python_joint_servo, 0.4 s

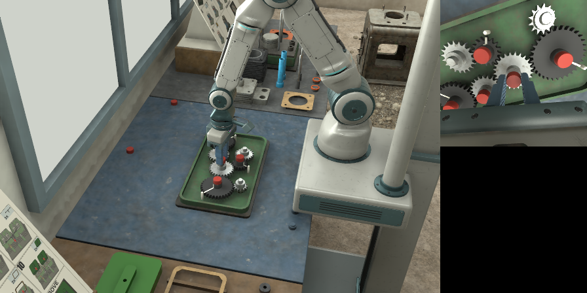R joints -12 29 -4 135 7 17 13, 408 51 65, 0 0 -100, 19 98 0, 24. Torso joints 518. Base. Camera 121 1267 1039, 19 -78 -60, -97 -24 1
arm.servo_j([-0.212, 0.502, -0.074, 2.351, 0.124, 0.294, 0.219])
arm.gripper.move(0.024)
torso.move(0.518)
base.move(0.000, 0.000, 0.000)

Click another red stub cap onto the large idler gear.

arm.servo_j([-0.204, 0.534, -0.065, 2.350, 0.129, 0.261, 0.215])
arm.gripper.move(0.001)
